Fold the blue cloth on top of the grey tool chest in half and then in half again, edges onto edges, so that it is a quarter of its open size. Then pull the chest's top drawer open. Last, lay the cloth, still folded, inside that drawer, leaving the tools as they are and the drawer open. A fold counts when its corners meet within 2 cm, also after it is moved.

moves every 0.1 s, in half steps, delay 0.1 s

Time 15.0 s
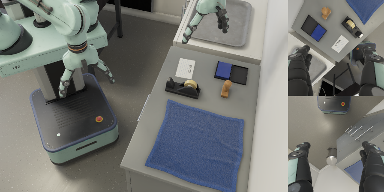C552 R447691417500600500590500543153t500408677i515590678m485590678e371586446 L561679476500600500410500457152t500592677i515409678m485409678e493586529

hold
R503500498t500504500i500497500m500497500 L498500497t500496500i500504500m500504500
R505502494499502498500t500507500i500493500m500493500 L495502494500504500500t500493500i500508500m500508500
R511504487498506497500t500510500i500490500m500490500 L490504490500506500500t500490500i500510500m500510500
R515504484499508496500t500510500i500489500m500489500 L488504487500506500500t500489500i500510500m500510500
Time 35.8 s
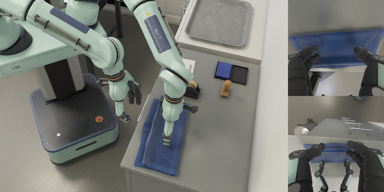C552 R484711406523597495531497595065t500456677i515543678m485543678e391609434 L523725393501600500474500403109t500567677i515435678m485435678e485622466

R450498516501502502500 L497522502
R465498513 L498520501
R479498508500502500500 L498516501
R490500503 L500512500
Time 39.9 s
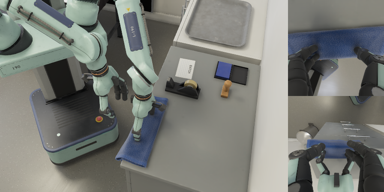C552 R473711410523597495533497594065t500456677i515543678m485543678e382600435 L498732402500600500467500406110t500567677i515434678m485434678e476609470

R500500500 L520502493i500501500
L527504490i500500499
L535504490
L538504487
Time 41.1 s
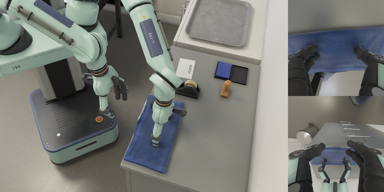C552 R472711410523597495533497594065t500456677i515543678m485543678e382600435 L516732396500600500467500406109t500566677i515434678m485435678e483619467

hold
L504504499
Lt500501500
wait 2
Lm500501500e512504506
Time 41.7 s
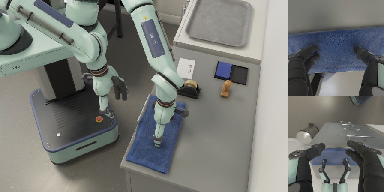C552 R472711410523597495533497594065t500456677i515543678m485543678e382600435 L517732395500600500467500405110t500567677i515434678m485434678e484621467

Li500501500
Le519504509
L502502499t500499500i500502500m500502500
R508502497501500502500 L502492499t500495500i500505500m500505500
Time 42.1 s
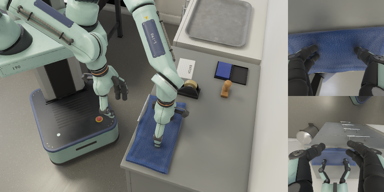C552 R473711410523597495533497594065t500456677i515543678m485543678e382600435 L517732395500600500467500405110t500567677i515434678m485434678e486621468

R518504494 L500482500t500492500i500508500m500509500
R533504491 L502474499t500489500i500511500m500511500
R545506487500500503500 L504470499t500491500i500511500m500512500
R559508482 L512464496499502498500t500494500i500512500m500512500
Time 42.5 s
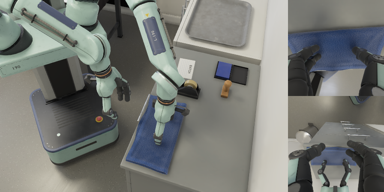C552 R476711409522597496533497594065t500456677i515543678m485543678e385603435 L517728395500600500467500406096t500560677i515441678m485442678e486620469

R568510481500500503500 L518460494498502494500t500495500i500512500m500511500
R571508478500500503500 L523460491499500491500t500495500i500505500m500505500
R571508478500500503500 L523466491500500493500t500493500i500505500m500505500
R565508480501500502500 L524476492500500493500t500495500
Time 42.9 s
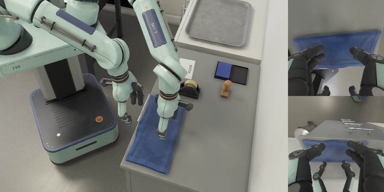C552 R490713405519598496533497594065t500456677i515543678m485543678e398615435 L521720394504600499467500406076t500553677i515454678m485454678e485617470

R556508482501500502500 L520480493t500495500
R541504485 L514484495499500496500i500502500m500502500
R529504492 L508488497t500485497i500512498m500512498
R515502497 L504494499t500498500i500501500m500500501
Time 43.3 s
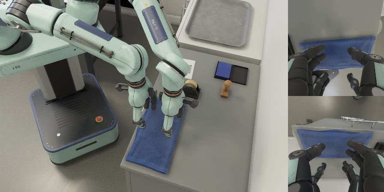C552 R501715401517599497533497594065t500455677i515543678m485543678e409630437 L525716393508600498466501406067t500547677i515456678m485457678e485616470

L502498499m500498500
L500500500i500494501m500494501
hold
hold
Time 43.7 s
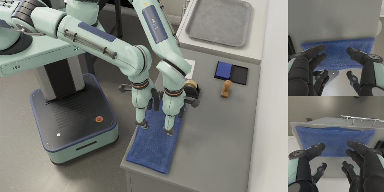C552 R503715400517598497533497594065t500456677i515543678m485543678e411633438 L526715392508600498467501406063t500544676i515458678m485458678e484617470

R500510500 L500510500
R500524500 L498526501500498500500
R497544500500498500500 L498544501
R497554500 L500554503500498500500
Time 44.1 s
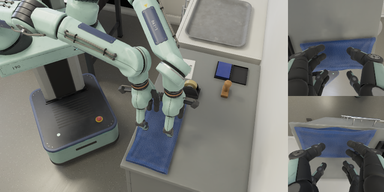C552 R503717400518598497533497594065t500456677i515543678m485543678e411634437 L526717392508600498467501406065t500544677i515457678m485457678e485617469

R498554501500498500500 L500552503
R498546501 L498546501
R498534501 L500532500
R500522500 L500524500
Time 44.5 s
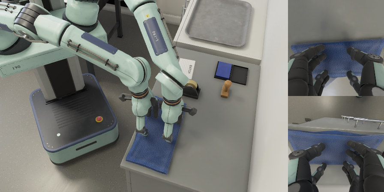C552 R503728400517598497532497595065t500456677i515543678m485543678e411638436 L526728393508600499468501405065t500544677i515457678m485457678e486622467

R500512500 L500512500
hold
hold
Rt500501499i500499500m500499500 Lt500499500i500501500m500501500
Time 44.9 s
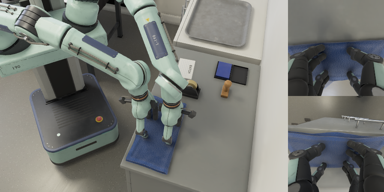C552 R503731400518598497532497595065t500456677i515543678m485543678e412639436 L525731393508600498468501405065t500544676i515457678m485457678e486623466

Rt500505500i500495500m500496500 Lt500496500i500504500m500504500
Rm500495500 L500502500t500495500i500505500m500505500
Rt500505500 Lt500495500i500505500
Rt500505500i500495500m500495500 Lt500495500i500505500m500505500
Rt500505500i500495500m500495500 Lt500495500i500505500m500505500
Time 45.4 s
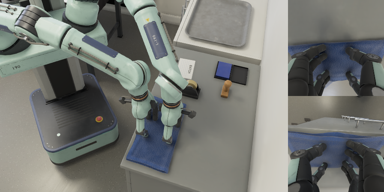C552 R503731400518598497532497595057t500460677i515540678m485539678e412639436 L525731393508600498468501405057t500540677i515461678m485461678e486623466

Rt500505500i500495500 Lt500495500i500505500m500505500
Rt500505500i500495500m500495500 Lt500495500i500505500m500505500
Rt500505500i500495500m500495500 Lt500495500i500505500m500505500
Rt500505500i500495500 Lt500495500i500505500m500505500
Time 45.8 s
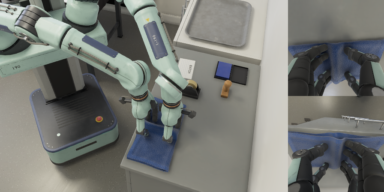C552 R503731400518598497532497595047t500465677i515536678m485533678e412639436 L525731393508600498468501405046t500535677i515466678m485465678e486623466

Rt500505500i500495500m500496500 Lt500495500i500505500m500505500
Rt500505500i500495500m500496500 Lt500495500i500505500m500505500
Rt500505500i500495500m500496500 Lt500495500i500505500m500505500
Rt500505500i500495500m500496500 Lt500495500i500505500m500505500
